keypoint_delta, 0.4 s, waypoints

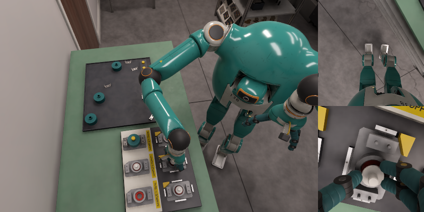R 67 863 267, -1 100 1, -49 -1 87, 21, tips 0 -19 146, 12 19 147, -12 19 147. L 356 609 279, 0 100 0, -87 0 49, 126, tips 0 75 145, 12 -74 147, -12 -74 147. Base. Camera 916, 0 85 53, 100 -1 0

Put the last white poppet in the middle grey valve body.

R500502500498500504502500496t500500499i500499500m500499500 B500500500
